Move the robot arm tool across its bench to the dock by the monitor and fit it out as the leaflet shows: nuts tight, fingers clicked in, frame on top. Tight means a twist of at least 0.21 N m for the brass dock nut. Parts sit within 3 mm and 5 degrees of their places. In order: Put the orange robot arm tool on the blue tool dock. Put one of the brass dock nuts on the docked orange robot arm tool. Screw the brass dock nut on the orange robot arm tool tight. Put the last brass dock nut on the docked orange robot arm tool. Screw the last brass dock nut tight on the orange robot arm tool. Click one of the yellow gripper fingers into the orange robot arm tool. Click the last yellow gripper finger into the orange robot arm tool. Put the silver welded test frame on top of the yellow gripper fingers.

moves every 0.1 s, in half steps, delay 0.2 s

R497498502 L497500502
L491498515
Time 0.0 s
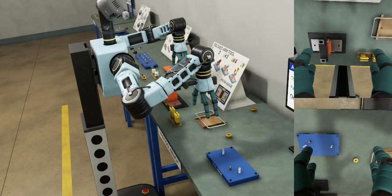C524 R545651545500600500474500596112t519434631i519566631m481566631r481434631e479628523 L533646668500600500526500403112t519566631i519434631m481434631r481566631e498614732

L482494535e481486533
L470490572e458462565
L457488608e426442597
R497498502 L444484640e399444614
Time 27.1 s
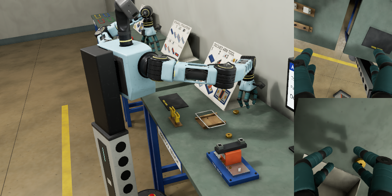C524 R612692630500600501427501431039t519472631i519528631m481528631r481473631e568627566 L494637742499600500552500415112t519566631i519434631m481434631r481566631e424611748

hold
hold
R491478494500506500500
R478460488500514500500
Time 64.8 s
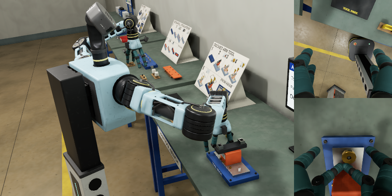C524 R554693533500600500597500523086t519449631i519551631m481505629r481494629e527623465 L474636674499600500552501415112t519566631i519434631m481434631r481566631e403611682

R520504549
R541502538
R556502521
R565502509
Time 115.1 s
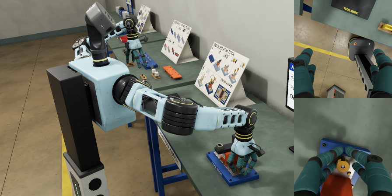C524 R570694498499600501413500451000t519494631i519510631m481527631r481478631e513611454 L473637675499600500552500415112t519566631i519434631m481434631r481566631e403611682

Rt500504498i500494497m500494499r500506498
R497498499500508500500t500512493i500483490m500481494r500520493
R493498497500524500500t500521488i500471480m500467487r500533485
R491498496500528500500t500525483i500464472m500463480r500539477
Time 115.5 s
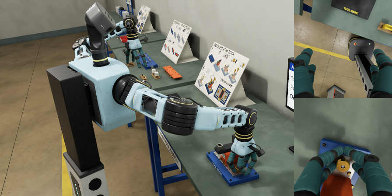C524 R570694498499600501413500451000t519496631i519507631m481522630r481480631e513611454 L473637675499600500552500415112t519566631i519434631m481434631r481566631e403611682

R492498498500522500500m500465481
hold
R494498499
R494498499500502500500
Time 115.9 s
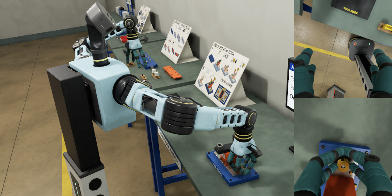C524 R569694498499600501407500462000t519497630i519507631m481520630r481481631e512611454 L473637675499600500552500415112t519566631i519434631m481434631r481566631e403611682

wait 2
R494498499500512500500
R493498500500520500500
R493498500500520500500
R494498499
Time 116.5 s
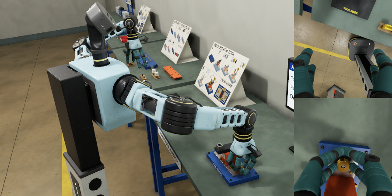C524 R569694498499600501406500465000t519497629i519507631m481520630r481481631e512610454 L473637675499600500552500415112t519566631i519434631m481434631r481566631e403611682

hold
R494498499500504500500
hold
hold
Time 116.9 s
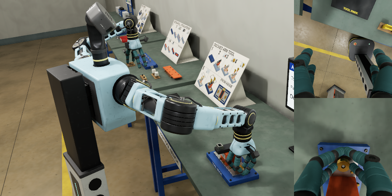C524 R569694497499600501404500472000t519497629i519507631m481520630r481481631e512610454 L473637675499600500552500415112t519566631i519434631m481434631r481566631e403611682

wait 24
R497496499t500521486i500467475m500467483r500536479
Rt500507494i500482488m500479491r500523489
R497494499t500486500i500507498m500498499r500502498
R497490499t500476502i500521501m500507502r500492501
R497474499m500509502r500491501e492502495
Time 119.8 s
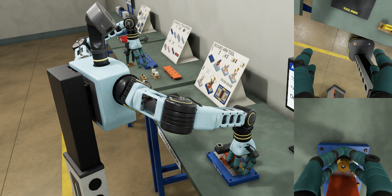C524 R569694497499600501404500472000t519494629i519506629m481520630r481480631e512610454 L473637675499600500552500415112t519566631i519434631m481434631r481566631e403611682

R497450499m500509501r500491500
R493414507t500494500m500504500r500495500
R486386519r500499500
R472376556m500499500
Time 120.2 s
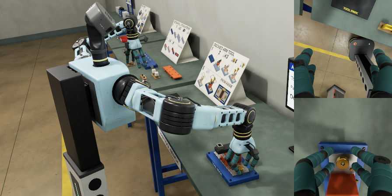C524 R569687497500600501404500473037t519473631i519526631m481529631r481471631e509610453 L473637675499600500552500415112t519566631i519434631m481434631r481566631e403611682

R457386592
R441422630
R430458651498502501500
R423486663
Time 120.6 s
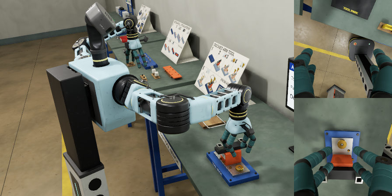C524 R564669510500600501404501473039t519472631i519527631m481528631r481472631e510610453 L473637675499600500552500415112t519566631i519434631m481434631r481566631e403611682

R421500667
R418504666e608576602
R419506663e602576620
R420506660e594566639
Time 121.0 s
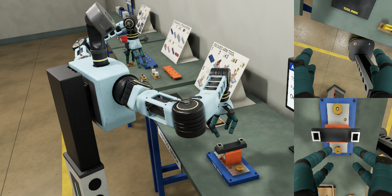C524 R553668536500600500403500474039t519472631i519527631m481528631r481472631e527621464 L473637675499600500552500415112t519566631i519434631m481434631r481566631e403611682

R419508659502502499500
R420504660e568544670
R420500660503502501500e555512671
R423500663e539490677
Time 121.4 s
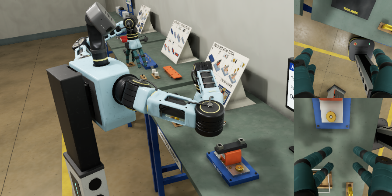C524 R543669559500600500403500474039t519472631i519527631m481528631r481472631e542631487 L473637675499600500552500415112t519566631i519434631m481434631r481566631e403611682

R425504664e520488680
R424510667502502499500e499494684
R422518668
R421536659
